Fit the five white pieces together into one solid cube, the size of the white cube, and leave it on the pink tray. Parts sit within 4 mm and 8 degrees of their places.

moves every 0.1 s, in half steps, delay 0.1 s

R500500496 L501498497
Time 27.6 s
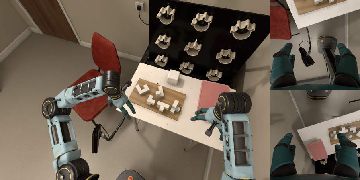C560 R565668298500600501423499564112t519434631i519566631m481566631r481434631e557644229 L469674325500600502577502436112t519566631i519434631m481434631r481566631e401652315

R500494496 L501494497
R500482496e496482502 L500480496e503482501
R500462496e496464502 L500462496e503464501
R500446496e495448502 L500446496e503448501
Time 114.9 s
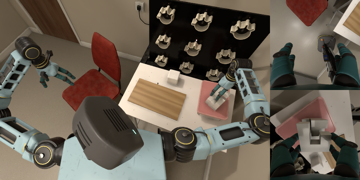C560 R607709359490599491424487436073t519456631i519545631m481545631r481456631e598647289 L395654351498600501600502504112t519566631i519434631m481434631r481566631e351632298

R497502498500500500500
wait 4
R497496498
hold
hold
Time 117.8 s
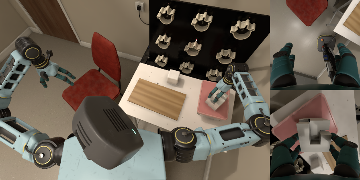C560 R605714359492600494424490436073t519456631i519545631m481545631r481456631e598647287 L395654351498600501600502504112t519566631i519434631m481434631r481566631e351632298

R495504494508500493500
R496506495506500492500
R498508496505500494500
R498512496504500495500
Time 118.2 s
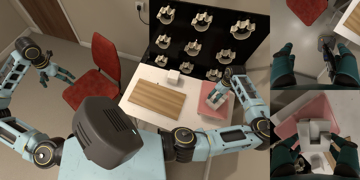C560 R605715358497600499424497435073t519456631i519545631m481545631r481456631e598646284 L395654351498600501600502504112t519566631i519434631m481434631r481566631e351632298

R498514496
R501514496502500497500
R505510496
R505508496
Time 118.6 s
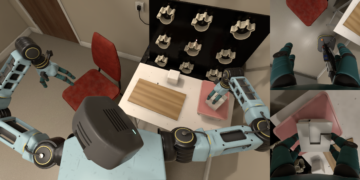C560 R605718358499600500424499435073t519456631i519545631m481545631r481456631e599646283 L395654351498600501600502504112t519566631i519434631m481434631r481566631e351632298

R502506497
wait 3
Rt500508500i500487500m500487500r500513500
Rt500501500i500501500m500501500r500501500
Rt500498500i500502500m500502500r500498500
Rt500496500i500504500m500504500r500496500
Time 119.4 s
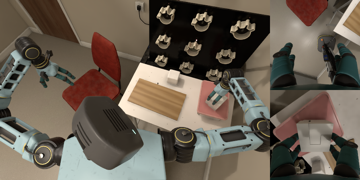C560 R606719358499600500424500435075t519455631i519546631m481546631r481455631e599646283 L395654351498600501600502504112t519566631i519434631m481434631r481566631e351632298

R498500499t500489500i500510500m500510500r500489500
Rt500486500i500513500m500514500r500486500
Rt500490500i500509500m500509500r500490500
Rt500496500
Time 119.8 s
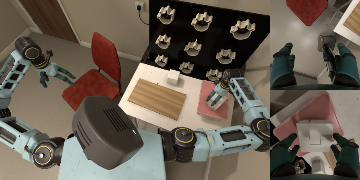C560 R606719358499600501424500435097t519443631i519556632m481557632r481444632e599646283 L395654351498600501600502504112t519566631i519434631m481434631r481566631e351632298

hold
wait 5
R500506497
R501518498
R501530498499502502500
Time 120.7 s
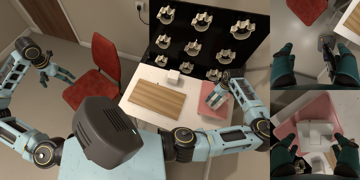C560 R606720358499600501424500435101t519441631i519558631m481558632r481441631e599646283 L395654351498600501600502504112t519566631i519434631m481434631r481566631e351632298

R500534500
R500528500
hold
hold
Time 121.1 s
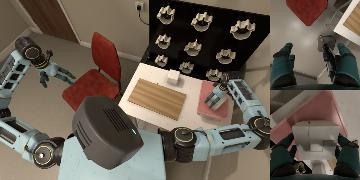C560 R606725358498600500423499436101t519441631i519558631m481558632r481441631e598648285 L395654351498600501600502504112t519566631i519434631m481434631r481566631e351632298

hold
R497498498
hold
Rt500512500i500489500m500489500r500511500
hold
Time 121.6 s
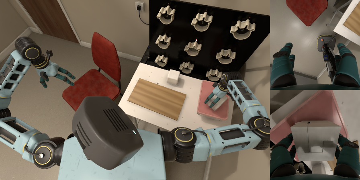C560 R606726358498600500423499436101t519441631i519558631m481558632r481441631e598648285 L395654351498600501600502504112t519566631i519434631m481434631r481566631e351632298

Rt500512500i500489500m500490500r500511500
Rt500504500i500497500m500497500r500503500
Rt500504500i500496500m500497500r500504500
Rt500499500i500496500m500497500r500504500
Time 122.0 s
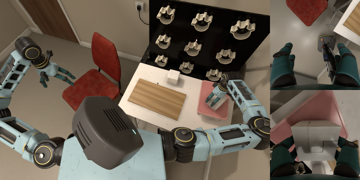C560 R606726358498600500423499436079t519453631i519548631m481548632r481452631e598648285 L395654351498600501600502504112t519566631i519434631m481434631r481566631e351632298

hold
Rt500501500i500499500m500500499r500500499
Rt500508500i500490500m500491500r500509500
Rt500518499i500476499m500477499r500524499
Rt500525497i500463494m500463495r500537495
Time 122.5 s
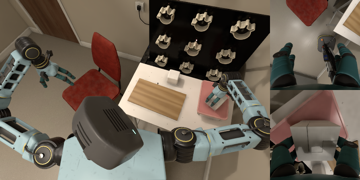C560 R606726358498600500423499436075t519454631i519546631m481546631r481454631e598648285 L395654351498600501600502504112t519566631i519434631m481434631r481566631e351632298

Rt500520498i500470496m500471497r500529497
Rt500511499i500482499m500483499r500517499
Rt500503500i500494500m500495500r500505500
Rt500502500i500496500m500497500r500503500
Rt500502500i500497500m500498500r500502500
Ri500494500m500496500r500504500
Rt500505500i500491500m500492500r500507500
Rt500486500i500512500m500512500r500487500
Rt500482499i500516499m500516499r500483499
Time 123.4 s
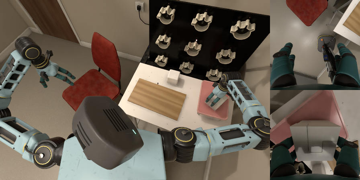C560 R606726358498600500423499436074t519455631i519546631m481546631r481455631e598648285 L395654351498600501600502504112t519566631i519434631m481434631r481566631e351632298

Rt500481499i500518499m500518499r500482499
Rt500494500i500507499m500507499r500493499
Rt500502501i500501500m500501500r500500499
Ri500497500m500497500r500503500
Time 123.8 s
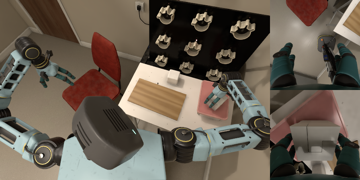C560 R606726358498600500423499436107t519437630i519561631m481561631r481439631e598648285 L395654351498600501600502504112t519566631i519434631m481434631r481566631e351632298

hold
hold
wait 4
R498490499
R501476498
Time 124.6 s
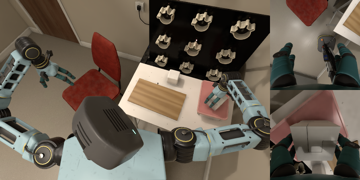C560 R606726358498600500423499436101t519441631i519558631m481558631r481441631e598648285 L395654351498600501600502504112t519566631i519434631m481434631r481566631e351632298

R501454498
R500432497
R497412498
R494398495
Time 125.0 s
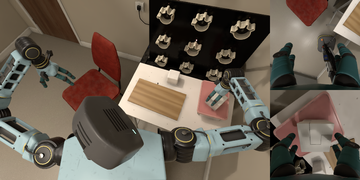C560 R606717358499600500423499436101t519441631i519558631m481558631r481441631e598646284 L395654351498600501600502504112t519566631i519434631m481434631r481566631e351632298

R483390489
R464392485
R450402480
R444420478
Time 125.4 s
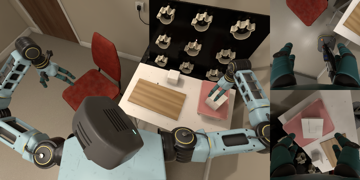C560 R602698357499600501423500436101t519441631i519558631m481559631r481441631e599644280 L395654351498600501600502504112t519566631i519434631m481434631r481566631e351632298

R449438478
R458454483
R471470488
R485484493
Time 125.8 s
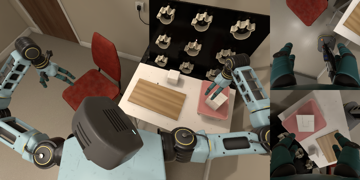C560 R595689354499600501423500436101t519441631i519558631m481559631r481441631e599642277 L395654351498600501600502504112t519566631i519434631m481434631r481566631e351632298

hold
hold
hold
hold
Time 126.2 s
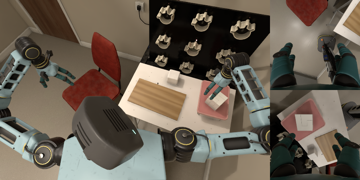C560 R593687353499600500423499436101t519441631i519558631m481559631r481441631e599642277 L395654351498600501600502504112t519566631i519434631m481434631r481566631e351632298

hold
hold
hold
hold
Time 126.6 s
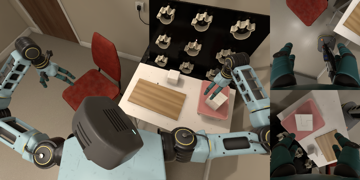C560 R593687353498600500423499436101t519441631i519558631m481559631r481441631e599642277 L395654351498600501600502504112t519566631i519434631m481434631r481566631e351632298

hold
hold
hold
hold
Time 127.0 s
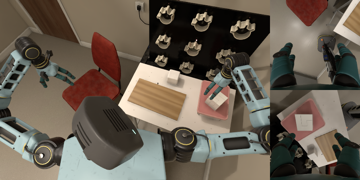C560 R593687353498600500423499436101t519441631i519558631m481559631r481441631e599642277 L395654351498600501600502504112t519566631i519434631m481434631r481566631e351632298

done
